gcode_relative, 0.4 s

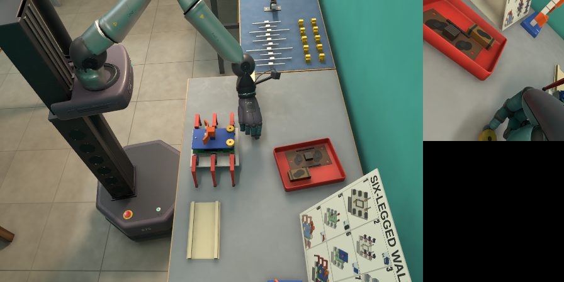R 563 -224 19, 0 0 -100, -2 -100 0, 20, tips 15 23 124, 15 71 125, 6 43 74, -10 41 66, -22 39 59. Base. Camera 426 -919 972, -2 58 -81, 98 -13 -12

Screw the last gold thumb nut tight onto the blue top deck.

G91 G1 X-0.4 Y-0.5 Z-0.9 A0.0 B0.0 C0.0 S18.5
M100 (thumb) -0.2 2.5 0.0
M100 (index) 0.0 -2.6 0.0
